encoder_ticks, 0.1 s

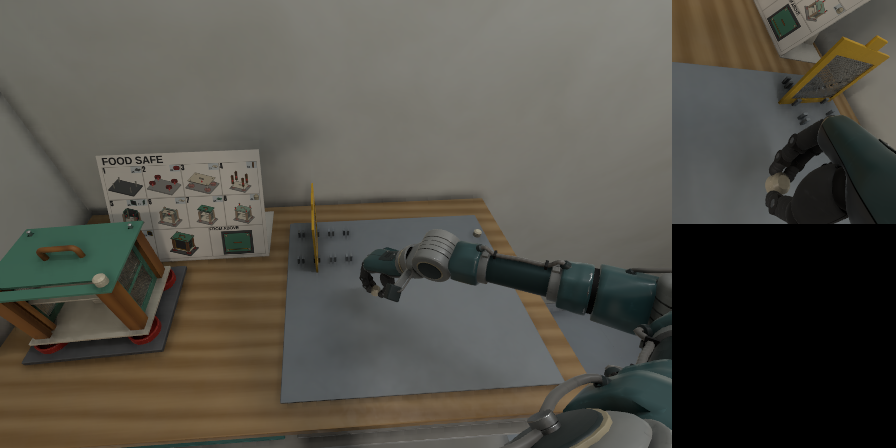R joints 14 73 -40 108 56 -36 14, 465 -307 89, 0 0 -100, 93 36 0, 13, tips 15 31 124, 24 59 125, 6 61 126, -10 43 56, -22 42 51. Torso joints 847. Base. Head -26 45. Camera 125 -43 721, 64 -30 -70, -43 -90 0
2203,2878,1596,3275,2686,1637,2211,13,15,31,124,24,59,125,6,61,126,-10,43,56,-22,42,51,847,0,0,2048,1756,2556

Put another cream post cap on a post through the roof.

2203,2879,1596,3275,2686,1637,2211,0,15,40,121,23,58,125,6,55,123,-10,43,56,-22,42,51,847,17,51,2037,1757,2556
